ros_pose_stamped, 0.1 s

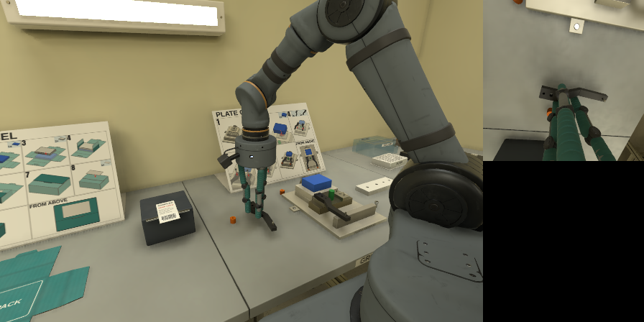R 472 9 889, 3 0 -100, -60 -80 -2, 26. Base. Camera -20 238 1222, 88 -34 -34, -38 -93 -4
pose: {position: {x: 0.4720, y: 0.0092, z: 0.8890}, orientation: {x: -0.949, y: 0.314, z: -0.012, w: 0.007}}
gripper: {position: 0.0259}
base: {forward: 0.0000, left: 0.0000, turn_left: 0.000}

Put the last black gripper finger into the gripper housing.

pose: {position: {x: 0.4681, y: -0.0157, z: 0.9336}, orientation: {x: -0.948, y: 0.304, z: -0.079, w: 0.055}}
gripper: {position: 0.0158}
base: {forward: 0.0001, left: 0.0001, turn_left: 0.000}
